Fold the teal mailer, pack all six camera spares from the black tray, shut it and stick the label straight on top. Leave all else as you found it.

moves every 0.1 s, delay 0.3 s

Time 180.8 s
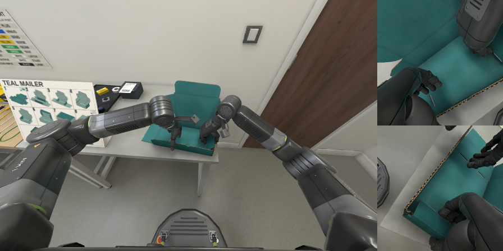C548 R528627339532595498407532517020t515529623i521564624m505563624r488568621l472571609e593594294 L487619333495596471482471406078t515500625i521407625m504406625r487406622l472405607e409575304

hold
hold
hold
L500500504
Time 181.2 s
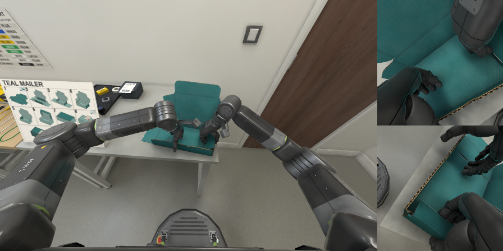C548 R528627339532595498407532517020t515529623i521564624m505563624r488568621l472571609e593594294 L488623334495596471483471406078t515500625i521407625m504406625r487406622l472405607e409576303

L501501508500502500500
L501502509
L502503507501502500500
L501504504
L500505501t501497500
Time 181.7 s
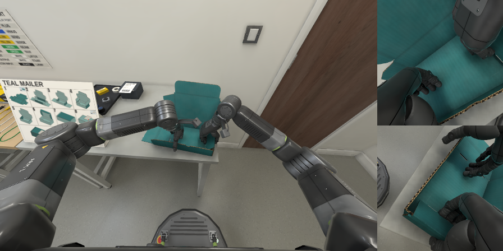C548 R529627339532595498407532517020t515529623i521564624m505563624r488568621l472571609e593594294 L488623336495596471482471406078t515500625i521407625m504406625r487406622l472405607e410577304

L499506500500500500500
L499507500t501493501
Lt501493501
Lt501492501i500499500
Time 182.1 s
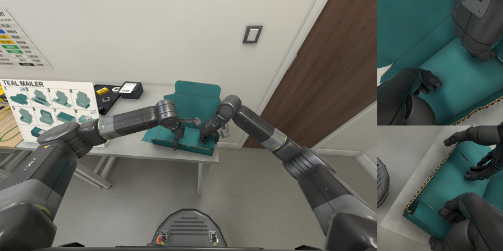C548 R529627339532595498407532517020t515529623i521564624m505563624r488568621l472570609e593594294 L489624338494596472480472406083t514505624i521407625m504406625r487406622l472405607e411577304

hold
Lt501491501
hold
R500502499500499501500t499518495i500496501m500501500r500495498 Lt501491501
R501500499501500505500t499514496i500498501m500502500 Lt501491502
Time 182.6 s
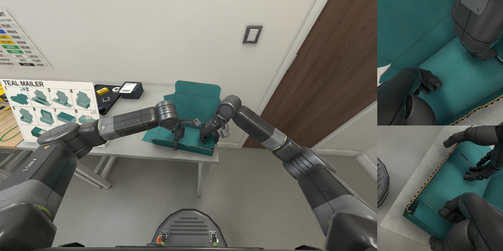C548 R529627339532595498407532518020t515529623i521564624m505563624r488568621l472570609e593594294 L489625338495596473479472406080t515502624i521407625m504407625r487406622l472405607e411577304

R502498499501501509500t499511497i500500501m500503500r501496499l501497500 Lt501491502
R502495500501502512500t499509498i500501501r501497499 Lt501491502
R502493500502502513500t499508498i500501501r500498499l501498500 Lt501491501
R502493499502501513500t499508498i500498500m500501500r500498499l501498500 Lt501492501i499501500
R503492499502501512500t499508498r500498499l501498500
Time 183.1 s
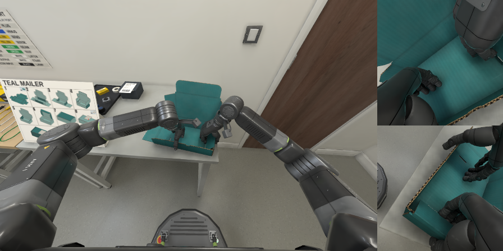C548 R529627339527596498405527518022t515528624i521565624m504565624r487568621l472570609e595595292 L489625338495596473479473406080t515501624i522406625m504407625r487406622l472405607e411577304

R503492499502501511500t498508498i500494499r501498499l501498500 Li498502500
R504492499502500510500l501499500 Lt501496500i498502500
R504492499502500510500r500498499l501499500 L498506497t500498500i498503500
R504493499503500509500t498510498m500499500r500499499l501499500 Lt500499500i498502501
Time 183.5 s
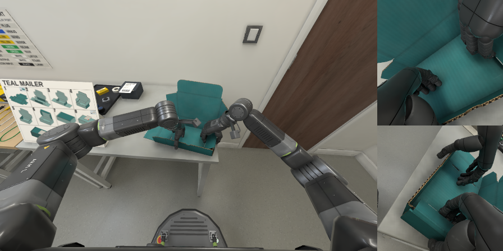C548 R529626339510600499403510520031t516524624i521572626m504568624r487571621l472572609e600597286 L489625339495596474479473406075t515496625i522405625m504407625r487406622l472405607e410577304

R504494499502500507500l501499500 L497506497t499500500i498502501
R503494499502500505500l501500500 Lt500501500
Rr501498499 Lt499501500
Rt498511498 Lt499502500
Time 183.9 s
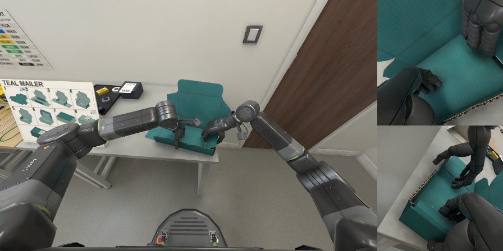C548 R529625339501600501402500520035t516522624i521574626m504570625r487573621l472573609e602598283 L490625338496597474479474406074t516495625i522407625m504407625r487406622l472405607e410577304

Rr500498499l501500500 Li497501500
Lt499501500
Lt499501500i497500500
hold
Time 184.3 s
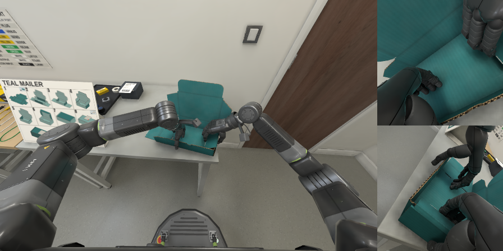C548 R530625338498600502402497521037t516521624i521576626m504570625r487574621l473575609e603599282 L490625339496597474479474406076t515498625i522408626m504407625r487406622l472405607e410577304

R502495500501500502500t498508499i500492499m500498499r501499500 Lt500501499
R503496499501502503500t499503500i500497500m500499500r500499500
R505498497502505505500t500499500i500501500m500501500r500501500l500501500
R508500496502506506500t500499500m500501500l500501500 Li497499500
R509501496502505507500t500501500m500499500
R509501497502503506500t500501500i500499500m500499500r500499499
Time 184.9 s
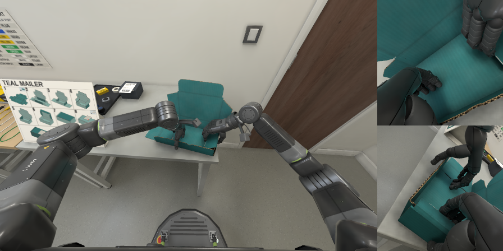C548 R530625338496600502403496522040t516520625i521577626m504572626r487576622l473576609e604599280 L490625338496597474479474406077t515499624i521408626m504407625r487406622l472405607e410577303

R509501498502502506500t501498499i500501499m500502499r500502499l500502500
R509502498502501506500t500492499i500506499m500510499r500508500l500508500e512500486
R510502497502501506500t500497499i500500499m500505499r500503500l500505500 Li499498499
R509501497502501505500t499495500i499502499m500508499r500506500l500506500
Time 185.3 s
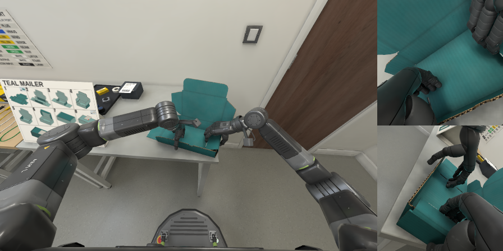C548 R532626337489599504404488527044t515518625i521580626m504574626r487578622l473579609e607601276 L489625338495596474479473406077t515500624i520408626m504407625r487406622l472405607e410578304

R509500498501501504500t500492500i499505499m500511499r500510499l499511497
R508499498501500504500t500486500i499511499m500518498r501514499l500514495 Lm499499501
R507498498t500483500i499513500m500517499r501521498l500514494 Li499497500
R507498498t500483499i499512499m500514500r500516499 Li500497500
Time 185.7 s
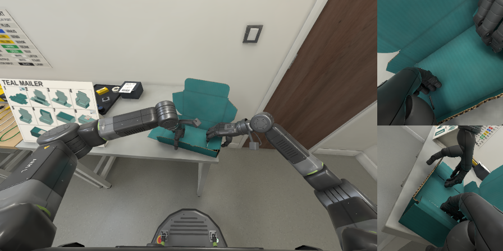C548 R534627336481598507406480528059t515512624i521588625m504584625r487587621l473588609e611601270 L489625338495596474479473406077t515500624i520408625m505407625r487406622l472405607e410577304

R506498498t500488499i499508499m500508502r500507501l499504498
R506499498i500504499m500504501r500499501 Lm499498501
R507499497i500501499r500497501
R508499497i501498500
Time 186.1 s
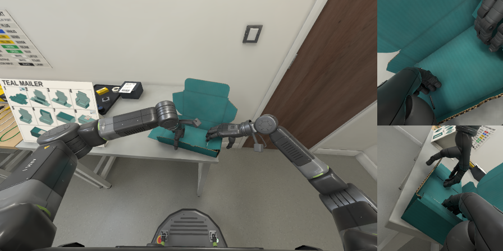C548 R537626336479597508406478527095t515494624i521605624m504603624r488608620l473603603e613601268 L489625338495596474479473406077t515500624i520407625m504407625r487406622l472405607e410577304

R509500497500500499500i501498500m500499500 Li501497500
R509500497499500497500i501498500r500498501 Lm498498500
R508500497499500496500m500498501
R505500498499500497500 Li501497500
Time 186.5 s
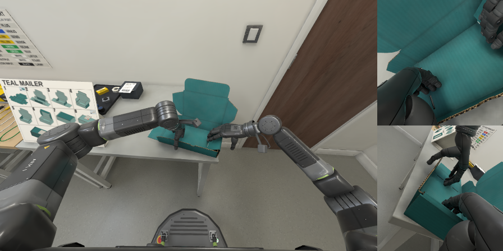C548 R539626335479597508407477527096t515488623i520609623m504609625r488608621l472605602e614600266 L489625338495596474479473406078t515500624i520407625m505407625r487406622l472405607e410577304

hold
Ri500499500
Rr500501500 Li500496500
R501500500 Lm500498501
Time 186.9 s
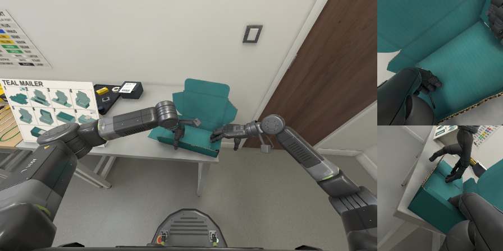C548 R542626334482598507406481528096t515488623i521607624m504606626r488606622l472605602e616598266 L489625338495596474479473406078t515500624i521407626m503407625r487406622l472405607e410577304

R500499500500500499500t500505502i500498501r500495500l500497502 Li500496499
R498497500499501498500t500509503i500496502m500499500r500493500l500495503 Li499496499
R495496500499501497500t500518503i500493502m500496500l500496502
R493494501499501496500t500528503i500486504m500493501
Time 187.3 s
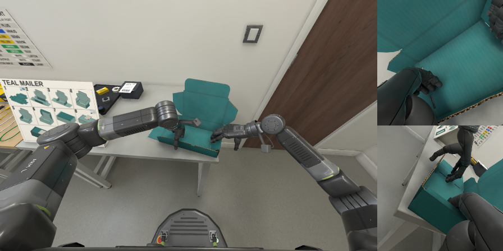C548 R543626334483598507406482528096t515488623i521606624m504606626r488607622l472604602e616598266 L489625338495596474479473406078t515500624i522407626m503406625r487406622l472405607e410577304

R492493501499500496500t500524502m500493501r500497500
R492494501499500496500t501526499i499486503m500493501r500496501 Lm501499500
R491495501498500496500t500510499i500493501m500497500r500497500 Li499497499
R491496501498501496500t501510499i500493501m500498500
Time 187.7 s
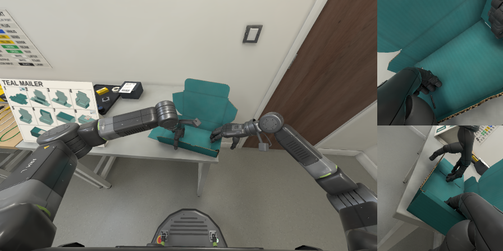C548 R541625334487599506405486529079t515506627i521599626m504602626r488601622l472598606e615598268 L489625339495596474480473406078t515500624i521406626m503406625r487406622l472405607e410577304

R491497502499500496500t500495501i501500500m500501500r500501500
R491497502499500496500t501510494i500484497m500480498r500498500l500499500 Lm501499501
R491497503499500496500t500505495i500484496m500481498r500499500l500495502 Li499498500
R493498502499500497500t499499496i500490496m500487498r500501500l500491503 Lm502499501
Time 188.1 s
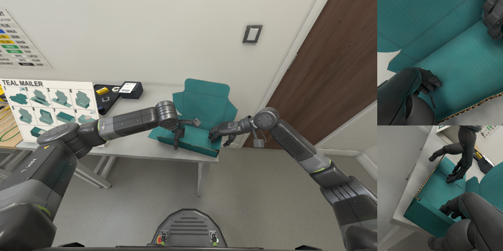C548 R538623335493600503405492530048t516529626i521588629m504596627r488597622l473597606e612597274 L489625338495596474479473406078t515500624i521406625m503407625r487406622l472405607e410577304

R495499501500500498500t499501499i500493498m500490499r499500500l499488501
R498499500t500506499l499486500
R501500499500500499500t500509499r500500499l499485499
R502501499499500499500t501509498i500497500m500497500r501500500l500490499
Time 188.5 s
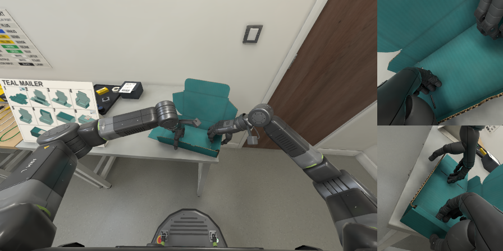C548 R535622336497600502405497530032t516529623i521574625m504578625r488597622l473587610e609597277 L489625339495596474480473406078t515500624i521406625m504407625r487406622l472405607e410577304

R502501499t501508498r500499500 Lm501498500
R501501499t501508498i500497500r500498500l500498500
R501501500t501508498i500496500m500497500 Li498498500
Rt501508498i500495499m500496499r500498500l500499500
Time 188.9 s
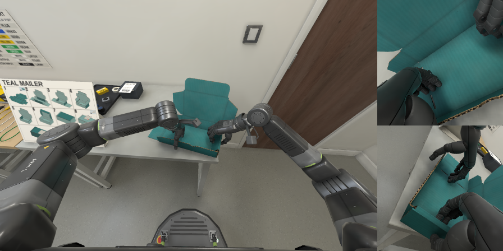C548 R536623335499600502405498530024t516533623i521571625m504572625r488597622l473571609e609597277 L489625339495596474480473406078t515500624i521406625m504407625r487406622l472405607e410577304

Rt501509497i500493499m500495499r500498500 Li499499500
R499500500500500499500t501510497i500493499r500498500l500498500
Rt501511496i500493498m500495498r500498500
R499500500t501512496i500492498m500495498r500497500
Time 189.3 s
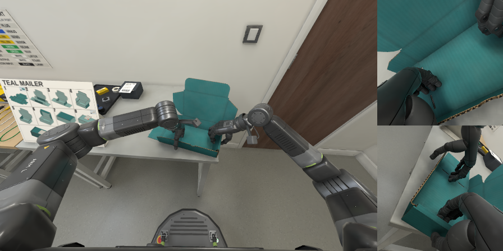C548 R536623335499600501405499530020t516536622i521571625m504571625r488594622l473569609e610597277 L489625339495596474480473406079t515500624i521406625m505406625r487406622l472405607e410577304

Rt501513495m500494498 Lm500499501
Rt502514495i499492499r500497500
Rt502515494i499491498r500497500 Lm499499501
Rt502516494m500494498r500497500 Li500500499
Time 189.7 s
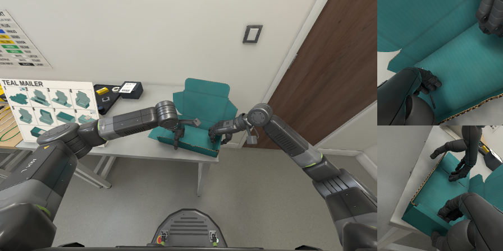C548 R537623335500600501405499530018t516536622i521569625m504569624r488592622l473568609e610596277 L489625339495596474479473406079t515500624i521406625m505406625r487406622l472405607e410577304

R499502500t502517494i500490498r500497500 Lm499499500
R499503500t502518493m500493498r500496500
R498505500t502519492i500489497r500496500l500499500 Li500500501
R498507500t502519492i499488497m500492498r500496500
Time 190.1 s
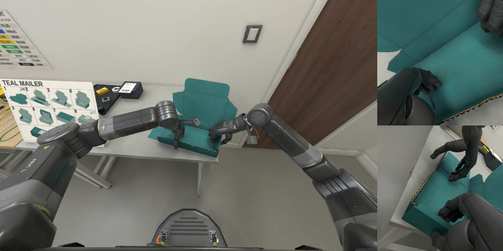C548 R537623335500600501405499530016t516537622i521569625m504569624r488588622l473567609e610596277 L489625339495596474480473406078t515500624i520406625m504407625r487406622l472405607e410577304

R498509500t503520491m500492497r500496500 Li501500501
R498510500t503521491i500488497r500496500 Lm499499501
R498511500t503522490r500496500 Li501501500
R498512500t502523490i500484495m500494499r500495499
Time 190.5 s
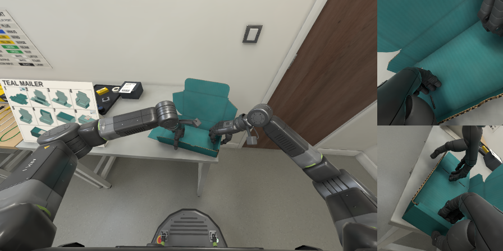C548 R537624336499600502405499530015t516538622i521568625m504568624r488583622l473567609e610597277 L489625339495596474480473406079t515500624i520406625m504406625r487406622l472405607e410577304

R498512500t502524489r500495499 Li501502500
R498512500 Lm499500500
R498512500r500496500
Li500499500
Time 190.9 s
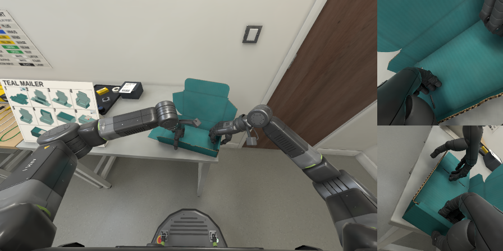C548 R536624336499600503405498530013t516538622i521566625m504566623r488577621l473567609e610597277 L489625339495596474480474406079t515500624i521407625m504406625r487406622l472405607e410577304

Lm500501501
Rr500497500
Li499499500
hold
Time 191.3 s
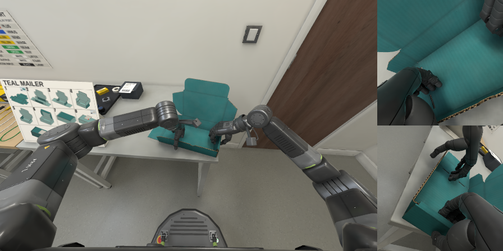C548 R536624336499600503405498530013t516538622i521565624m504566623r488572621l473567609e610597277 L489625339495596474480473406078t515500624i521407625m504405625r487406622l472405607e410577305

Rr500497500 Lm500502501
hold
hold
R497510500t501513495i499492498m500497499
R497509501t500501500i500499500m500499500r500502500 Lm500502501
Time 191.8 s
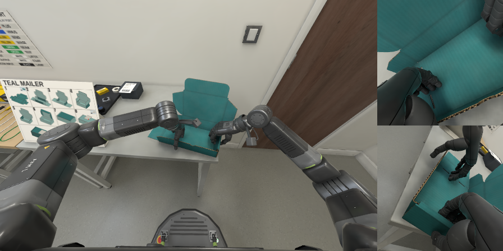C548 R536624336499600503405498530013t516538622i521565624m504566623r488569621l473567609e610597277 L489625339495596474480473406078t515500624i521407626m504406625r487406622l472405607e410577305

R496507501t500499500i500501500m500501500r500503500l500501500
R496503501499501499500t500501499r500502500 Li500498499m500502501
R497499501t500502499i500501500m500501500r500502500l500502500
R497497500t500502499i500501500m500502500r500502500l500502500
Rt500494500i500507500m500507501r500506500l500508500 Li500498500
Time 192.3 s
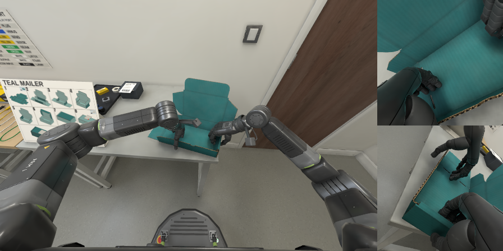C548 R536625336499600502405499530018t516534623i521567625m504567624r488569621l473567609e609597277 L489625339495596474479473406077t515500624i521408626m504407625r487406622l472405607e410577304

Rt500490500i500509500m500509501r500504501
Rt500489501i500509501m500506501r500502501
R499499500t499493501i500504501r500499500 Lm499500501
Rt499498501i500499501
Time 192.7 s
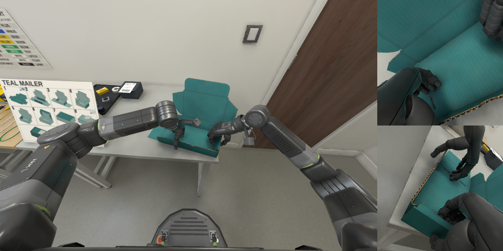C548 R535625336500600501405499531025t516530623i521570625m504570624r488573621l473570609e609597277 L489625339495596474480473406078t515500624i521406625m504408625r487406622l472405607e410577304

Ri500496500m500500501r500499500
Ri500496500 Lt500495500i500503500m499503500r500503500l500502501
L498505498t500494501m500501500r500505500l500504502
Ri500497500 Lt500490501i500506501m500502500r500507500l500506502
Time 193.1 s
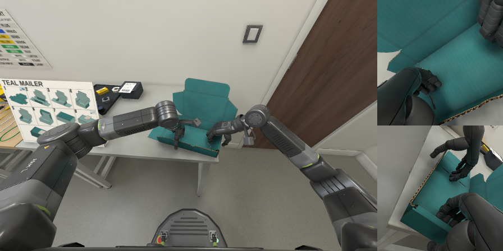C548 R535625336500600502405499531042t515520624i521577626m504576625r488574621l473576609e609597277 L489625339495596474479473406078t515500624i521406625m504408625r487406622l472405607e410577304

Rm500499499 L498505498t501485500i500510501m500504500r500506500l500506501
Ri499497499m500498499 L498505499t501481499i500512501m500505500r500504500
Rm500497500
Ri499497499 L499505499t500487498i500512499m500507499r500505500l500504500
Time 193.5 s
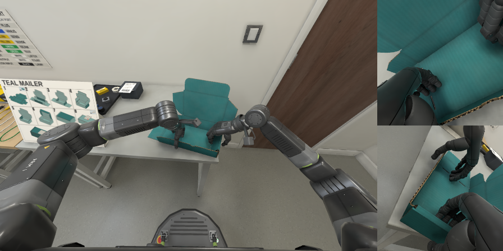C548 R535625336500600502405499531040t515521624i521575626m504576626r488574622l473576609e609597277 L489625339495596474480473406069t515493625i521407625m504409625r487412622l472411609e410577304

Lt500489498i500511499m500508499r500508500l500507500e501498501
Ri500498500 Lt501488498i500510499m500508500r500509500l500508500
Lt501488498i500507499m500507500r500508500l500507500
L499501499499500500500t500494499m500505500r500507500l500507500
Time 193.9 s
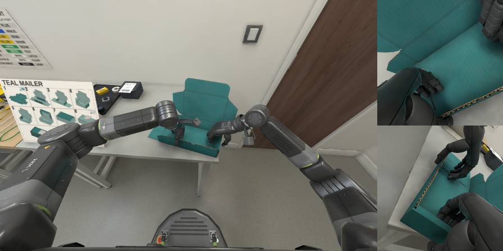C548 R535625336500600502405499531038t515521624i520573625m504574625r488574622l473576609e609597277 L489625339495596473480473406048t516480624i521419625m504415625r487416622l472414609e411577304

Ri501500500 Lt500498500i500502500m500504500r500506500l500506500
Lt500502501r500505500l500505500
Ri501501500 Lt500504501r500504500l500504500
Li500499501m500501501
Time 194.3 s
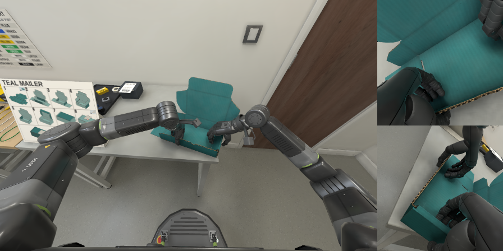C548 R535625336500600502405499531037t515521624i520572625m504573625r488574622l473576609e609597277 L489626339494596472480472406026t516468622i521430624m504426624r487426622l472424609e411577304

Lt499503501r500502500
Lt499508501i500495501m500497501r500491500l500491500
Rt500503500i500501500m500497500r500497500l499497500 Lt500508501i500494500m500496500
R500500499500501500500t500505500m500495500r500495500l499495500 Lt500505500i500496500m500499500r500496500l500496500
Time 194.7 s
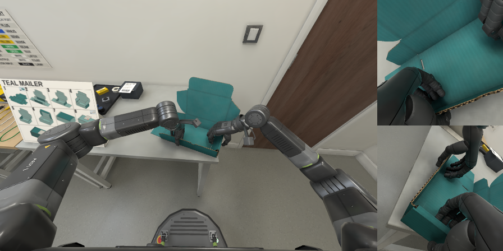C548 R535625336500600502405499531037t515521624i521573625m504573625r488574622l473576609e609597277 L489626339494596472480471406028t516472623i521430624m504428624r487432622l472430609e411577304

R501500499500502500500t500507500m500492500r500493500l500493500 Lt500505500i500493500m500496500r500498500l500498500
R502500498500503500500t500504500m500499499r500496500l500496500 Li500493501m500496501
R502500498500503500500t501506499i499496500m500499499 Li500492501
R502501498t501506498 Li500493501m500496501
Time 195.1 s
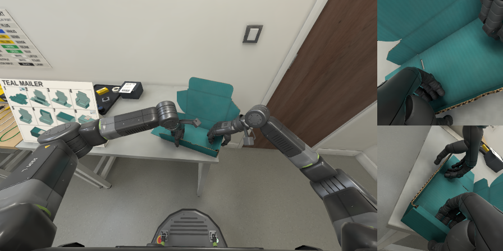C548 R535625336500600502405499531034t515523624i522574625m504571626r488571622l472573609e609598277 L489626339494596472480471406037t515479624i521428624m504426625r487424622l472422609e411577304

R502502499500501499500t501509498i500493499m500496499r500497500l500498500 Li500493501
R502502499i500494499m500495499 Li500492501
R502502499499500499500t500507498i500495499m500495499r500496500l500498500
Rt500508498i500495499m500495499r500497499l500498500 Li501492501m499497501
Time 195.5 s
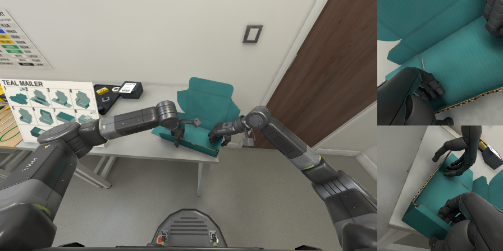C548 R536626336500600502406499534027t515528624i521571625m504570625r488567622l472569609e610598276 L489626339495596472480472406042t515482624i521426625m504424625r487424622l472421609e411577304

R500501500500500499500t501508498i500495499r500496499l500498500
Rt501509498i500495499m501496499l500498500 Li501492501
Rt501510497i500495499m501496499l500498500
Rt501511497i500495499m500495499r500497499
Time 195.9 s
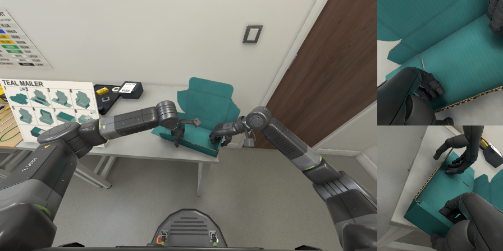C548 R537626335501600501406500534018t515533623i521566624m504566624r488564622l472567609e610597276 L489626339495596472480472406044t515483624i521425625m504423625r487424622l472421609e411577304

Rt501512496i499494499l500498500 Lm500499500
Rt501514496i499494499m500495499r500497499 Li500492500
Rt501515495i499493498m500495498
Rt502516495i500492498m500494498l500499500
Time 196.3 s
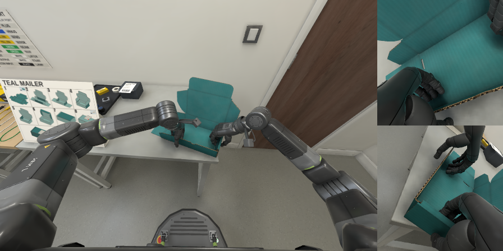C548 R537626335501600501406501534014t515534623i521564624m504564624r488562621l473564609e610597276 L489626339495596472480472406044t515483624i521424625m503423625r487424622l472421609e411577304

Rt502517494i500491497m500493498r500497499l500499500 Li501493501m501500500
Rt502518494
Rt502519493i500490497m501493498l500498500
Rt502520492m501493497r501497499 Lm500501500
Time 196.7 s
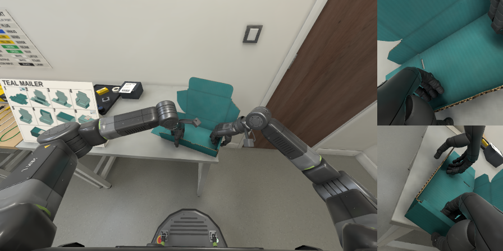C548 R537627335501600501406501534011t515536623i521562624m504562625r488561621l473562609e610597276 L489626339495596472480472406045t515483624i521423625m503422625r487424622l472421609e411577304

Rt502521492i500489497m501492497
Rt502522491i499489496l500499500
Rt502524490i499488496m500492497r500497499
Rm500491496
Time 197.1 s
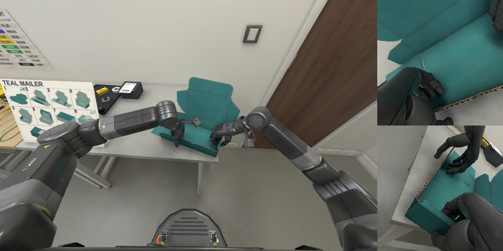C548 R537627335502600501406501534009t515537623i521561624m504561625r488560621l473561609e610597276 L489626339495596472480472406045t515483624i521424625m504423625r487424622l472421609e410577304

Rt503525489i500487495
Rt503524489i500487495m500491496r500497499l500498500
Rt503525488
Ri499486495m500491496
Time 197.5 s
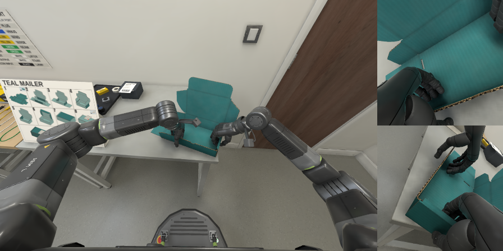C548 R537627335502600501406501534004t515540622i521559624m504559624r488559620l473560609e610597276 L489626339495596473480472406045t515483624i521423626m504423625r487424622l472421609e410577304

Rm501491496
Li500494501
hold
hold
Li501494500
hold
Li501495500
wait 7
R498500499 Li500496500
R498501499
R498503499
R498504499 Li501496501
R498505499
R498506499
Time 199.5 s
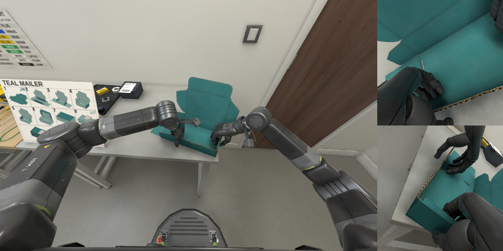C548 R537627335501600501406501535004t515540622i522558624m504558624r488558620l473558609e610598276 L489626339495596473480472406045t515483624i521423625m504423625r487424622l472421609e410577304

R498507499
hold
Rt504525489i498486494m500491496 Li501497500
hold
Li500498500
